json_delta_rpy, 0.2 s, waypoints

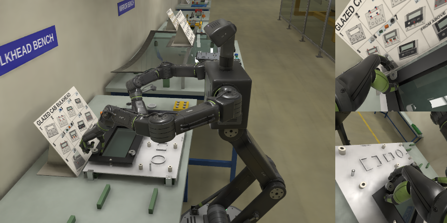R 417 -61 81, 0 0 -100, -33 94 0, 44, tips 15 17 124, 24 76 125, 7 76 125, -10 41 65, -22 39 58. L 628 164 82, 0 0 -100, -100 8 0, 44, tips 15 -17 124, 24 -76 125, 6 -76 125, -10 -40 65, -21 -39 58. Base. Camera 291 1362 846, 0 -90 -43, -100 1 -1

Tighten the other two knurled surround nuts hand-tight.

{"right": {"position": {"x": -0.3, "y": 0.3, "z": 2.0}, "thumb": {"thumb_x": -0.2, "thumb_y": 0.2, "thumb_z": 0.0}, "middle": {"middle_x": 0.1, "middle_y": -0.3, "middle_z": -0.2}, "ring": {"ring_x": 0.0, "ring_y": -1.0, "ring_z": 1.0}, "little": {"little_x": 0.2, "little_y": 0.4, "little_z": 1.2}}, "left": {"position": {"x": 0.4, "y": -0.5, "z": 2.2}, "thumb": {"thumb_x": -0.1, "thumb_y": 0.4, "thumb_z": 0.2}, "index": {"index_x": 0.0, "index_y": -0.1, "index_z": 0.0}, "middle": {"middle_x": -0.6, "middle_y": 0.3, "middle_z": -0.1}, "ring": {"ring_x": 0.0, "ring_y": 0.0, "ring_z": 0.3}, "little": {"little_x": 0.1, "little_y": -0.4, "little_z": 1.2}}}
